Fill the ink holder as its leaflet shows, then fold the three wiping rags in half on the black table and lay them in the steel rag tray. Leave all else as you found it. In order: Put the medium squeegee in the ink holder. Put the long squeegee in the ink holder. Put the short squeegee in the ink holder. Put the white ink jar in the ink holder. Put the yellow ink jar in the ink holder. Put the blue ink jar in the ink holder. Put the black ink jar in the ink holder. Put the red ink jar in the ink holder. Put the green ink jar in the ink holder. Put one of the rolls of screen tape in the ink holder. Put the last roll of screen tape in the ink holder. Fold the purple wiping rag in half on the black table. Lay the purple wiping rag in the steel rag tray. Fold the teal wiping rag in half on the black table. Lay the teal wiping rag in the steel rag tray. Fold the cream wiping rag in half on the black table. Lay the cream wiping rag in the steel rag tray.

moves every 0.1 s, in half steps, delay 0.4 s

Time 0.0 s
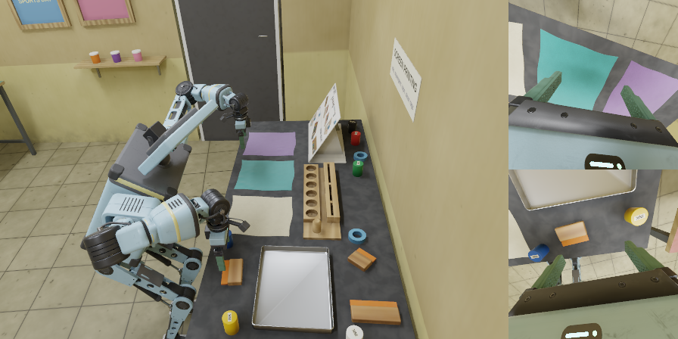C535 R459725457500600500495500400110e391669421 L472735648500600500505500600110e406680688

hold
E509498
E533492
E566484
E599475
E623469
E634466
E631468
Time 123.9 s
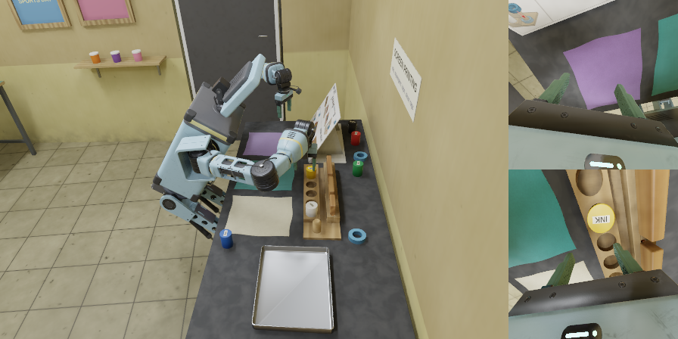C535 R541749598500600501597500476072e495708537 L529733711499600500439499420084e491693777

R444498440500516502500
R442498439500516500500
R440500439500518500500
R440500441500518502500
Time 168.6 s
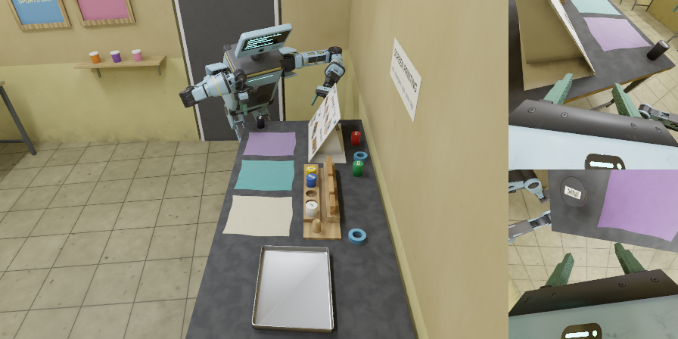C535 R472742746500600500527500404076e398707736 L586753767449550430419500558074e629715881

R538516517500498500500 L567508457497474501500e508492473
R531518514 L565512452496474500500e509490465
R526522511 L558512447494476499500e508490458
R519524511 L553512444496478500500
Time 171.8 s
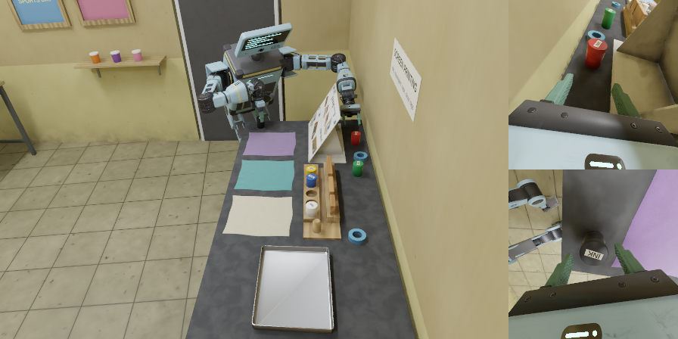C535 R493761757500600500529500404076e421715730 L624761713494544410400500507072e626714836

R502510501 L501504468
R501510498 L500502474
L501500483
R500502500 L500502489
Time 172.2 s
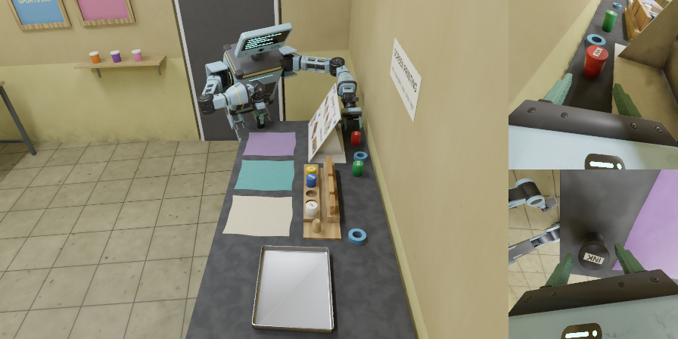C535 R493765757500600500530500404076e421717730 L624762704494544410400500506071e623718828

hold
L501500498
hold
hold
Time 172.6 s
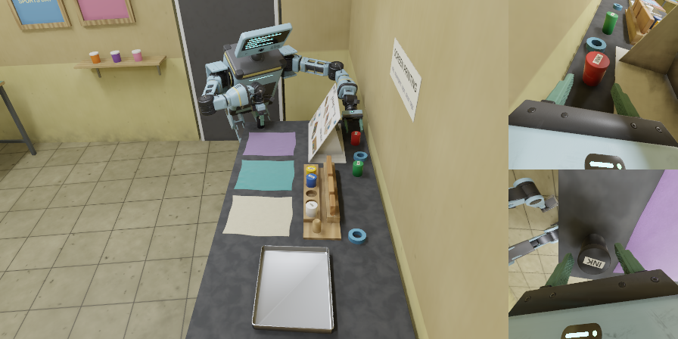C535 R493767757500600500530500404076e421718730 L624762699494544410400500506070e620721823

hold
L501500498
L501500494
L500502491
L499504488
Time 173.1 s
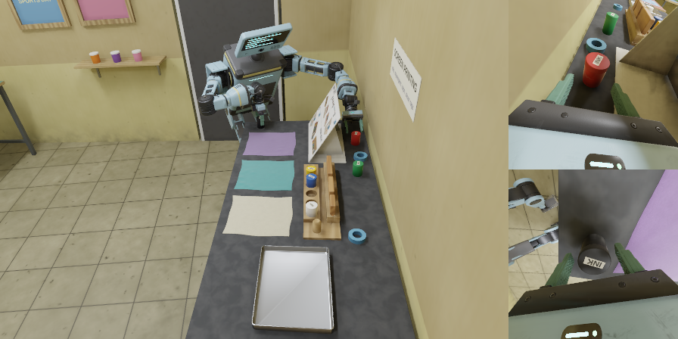C535 R493767757500600500530500404076e421718730 L624762698494544410400500506070e620722822

L499504488501500498500
L500504489
L501502487
L499504488
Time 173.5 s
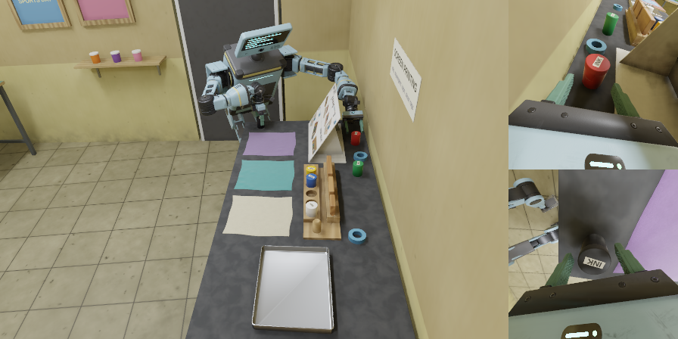C535 R493767757500600500530500404076e421718730 L624763696494543410400500506070e619723821

L499502488
L500502489
L499504488
L499504488
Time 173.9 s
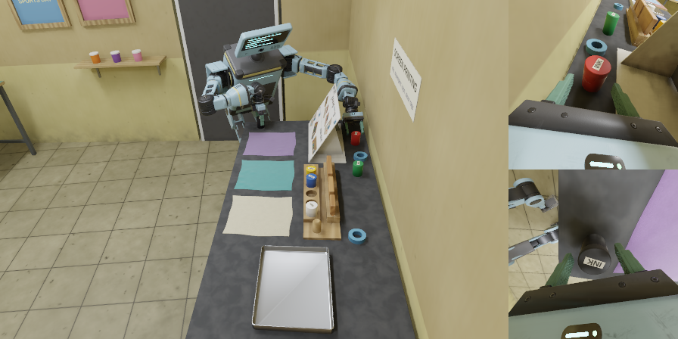C535 R493767757500600500530500404076e421718730 L624763693495544410400501506070e617724818

L500502489
L500502491
L500504491
L499502488
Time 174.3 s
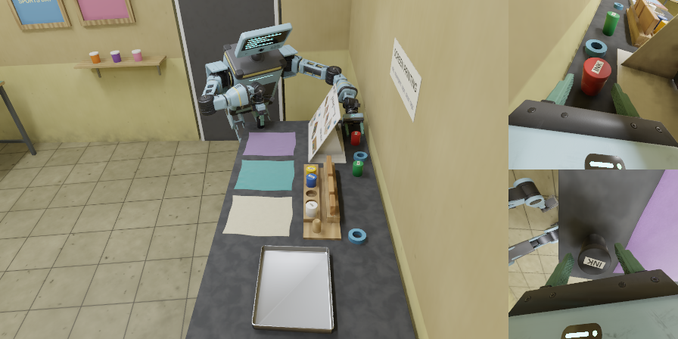C535 R493767757500600500530500404076e421718730 L624764691495544410400501506070e615726816

L499502487
L499500487
L499500488
L499502488
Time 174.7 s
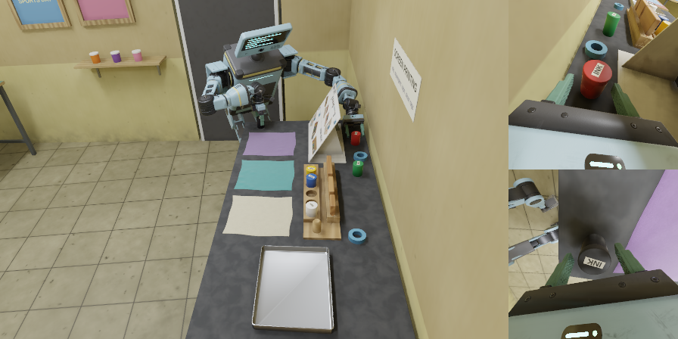C535 R493767757500600500530500404076e421718730 L624765689495544410400501506070e613727814

L500502489
L500500489
L499500488
L500500491
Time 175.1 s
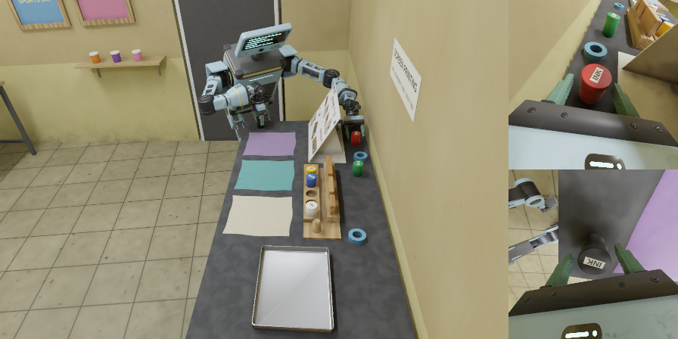C535 R493767757500600500530500404076e421718730 L623765686495544410400501506070e611728811

L501500494
hold
L500500500
hold
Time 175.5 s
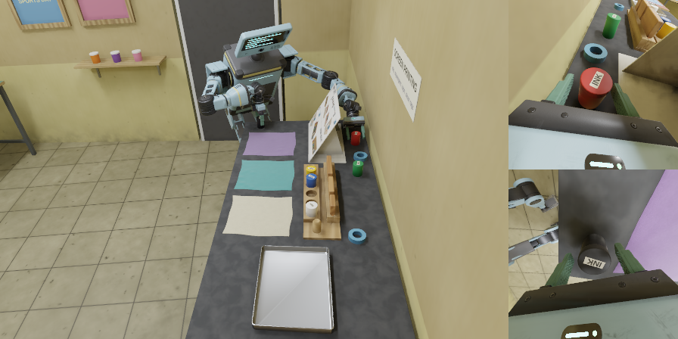C535 R493767757500600500530500404076e421718730 L623765684495544410400501506070e608730808

hold
R500502500500500500460 L500500500500500500460
R500502500500500500460 L500500500500502500460
R500500500500500500460 L500500500500502500460
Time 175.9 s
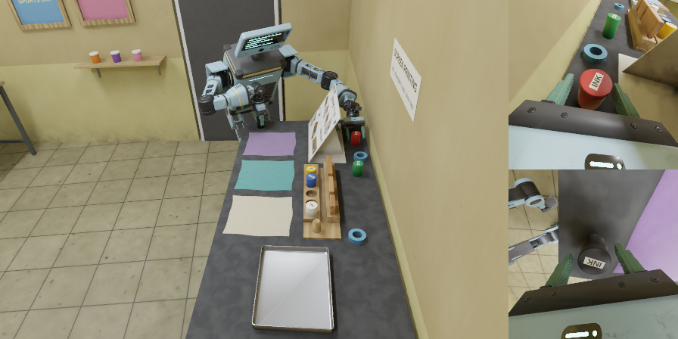C535 R493767757500600500530500404076e421718730 L623765683495544410400501506070e607730807

R500500500500500500460 L500500500500500500460
R500500500500500500490 L502500501500498500490
R500500500500500500490 L502500501500500500490
R500500500500500500490 L500500500500500500490
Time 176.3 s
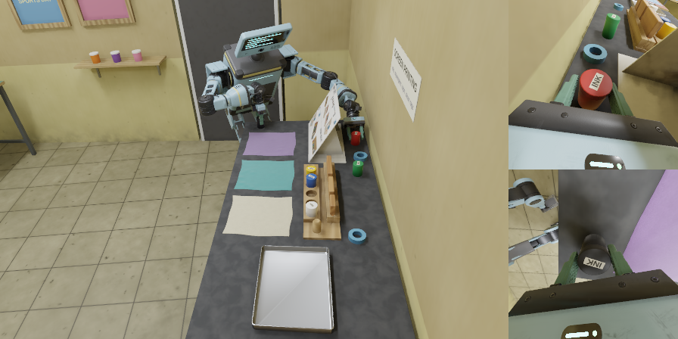C535 R493767757500600500529500404048e421718730 L623765683494544410400501507049e607730807

hold
hold
L500500500
hold
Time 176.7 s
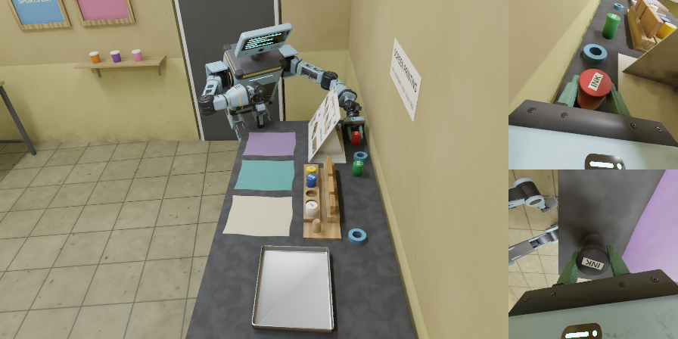C535 R493767757500600500530500404048e421718730 L623765683494544410400501507048e607730807

hold
R499496502 L500498500
R499492502 L500494500
R500486500 L500490500
R498480499 L500486504
R498472499 L501484512
R500468500 L502484520
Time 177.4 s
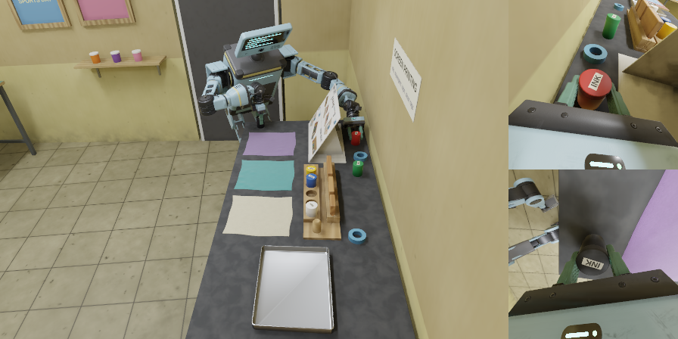C535 R493767757500600500530500404048e421718730 L623765683494544410400501507048e607730807

R502466501 L502484529
R502466501 L504488537
R502466501 L504492545
R498468499e502478501 L504494552
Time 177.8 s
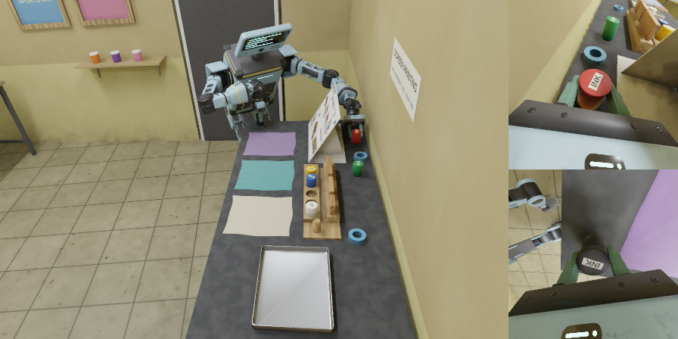C535 R493762757500600500530500404048e421716730 L623762685494544410400501506048e609728808

R492470494e488476501 L502496555
R484474487500498500500 L500498555
R477478479 L501494553
R468484473500498500500 L503496554
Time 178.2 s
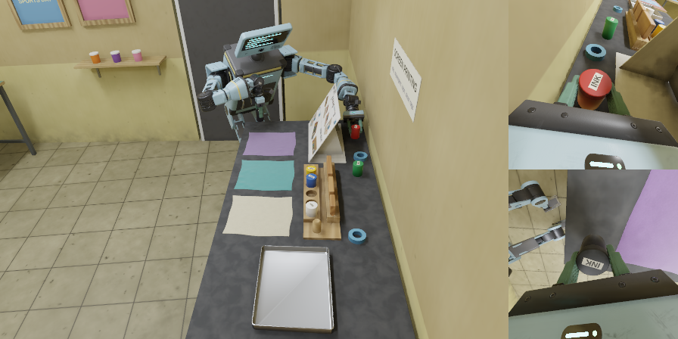C535 R493754757500600500530500404048e422712730 L624760694495544410400501506048e616723817

R462486466500498500500 L504494556e521474553
R459490460500496500500 L501494562e520478554
R455490458 L499492567e520486565
R455490458500498500500 L499492572e518496573
